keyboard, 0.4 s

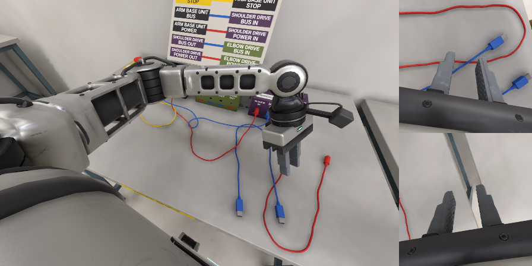R 510 255 48, 17 94 29, 87 0 -50, 30. L 220 332 186, 28 88 -39, -81 0 -59, 30. Base. Head 30 49. Camera 428, 0 75 66, 100 0 0

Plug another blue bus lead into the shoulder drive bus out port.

L> a7 f8 s31 k1 e16 l1
